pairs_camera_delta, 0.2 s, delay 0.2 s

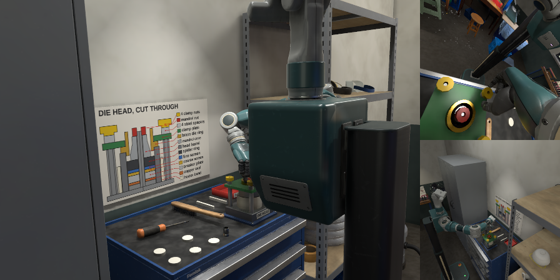R 142 144 1190, 3 99 16, 45 13 -88, 23, tips 15 20 124, 15 74 126, 6 43 74, -10 40 66, -22 39 60. Base. Camera 496, -4 -99 -16

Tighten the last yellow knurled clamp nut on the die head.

position x=+1 y=+0 z=+0 rotation rx=-0.7 ry=-27.3 rz=-4.8 grip=-9 thumb thumb_x=+0 thumb_y=+6 thumb_z=+0 index index_x=+0 index_y=-7 index_z=+0 middle middle_x=+0 middle_y=+0 middle_z=+0 little little_x=+0 little_y=+0 little_z=+0 | base forward=+0 left=+0 turn_left=+0.0
